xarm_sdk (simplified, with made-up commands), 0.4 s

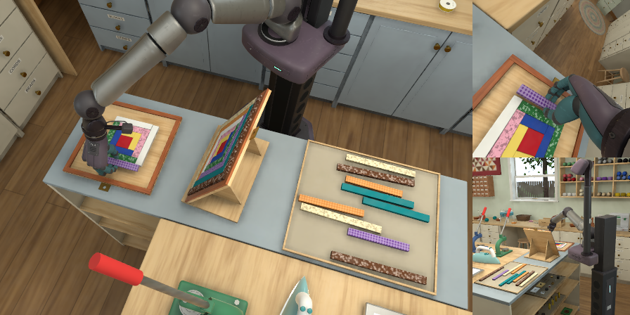R 734 -77 923, -26 -14 -96, 85 44 -29, 17, tips 15 30 124, 24 62 125, 6 62 125, -10 43 56, -22 42 51. Base. Camera 819 525 1894, -33 -31 -89, -70 72 1
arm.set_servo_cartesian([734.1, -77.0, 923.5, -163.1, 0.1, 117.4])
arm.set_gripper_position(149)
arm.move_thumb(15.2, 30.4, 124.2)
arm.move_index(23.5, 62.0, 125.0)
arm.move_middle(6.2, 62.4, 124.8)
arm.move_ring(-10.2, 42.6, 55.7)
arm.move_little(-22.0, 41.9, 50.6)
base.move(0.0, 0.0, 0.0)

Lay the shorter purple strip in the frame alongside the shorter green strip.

arm.set_servo_cartesian([732.1, -77.4, 909.3, -163.1, 0.2, 117.4])
arm.set_gripper_position(18)
arm.move_thumb(16.1, 41.0, 121.2)
arm.move_index(22.6, 56.4, 123.3)
arm.move_middle(6.0, 58.2, 123.0)
arm.move_ring(-10.4, 42.4, 55.7)
arm.move_little(-21.6, 41.9, 50.5)
base.move(0.0, 0.2, 0.0)
